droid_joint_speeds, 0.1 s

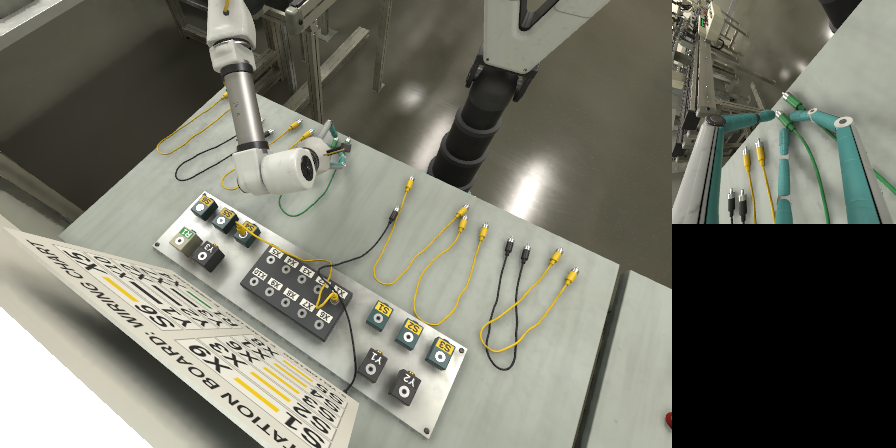R joints 79 55 -114 90 -73 103 -154, 262 -322 17, -78 -11 -61, 61 8 -79, 25, tips 0 -22 199, 15 9 200, -15 9 200. Torso joints 406. Base. Camera 772 -46 688, -40 -22 -89, -45 89 -2

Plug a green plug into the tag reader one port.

[0.00, 0.00, 0.00, 0.00, 0.00, 0.00, 0.00, 0.85, 0.000, 0.000, 0.000, 0.000, 0.000, 0.000, 0.000, 0.000, 0.000, 0.000, 0.000, 0.000, 0.00]
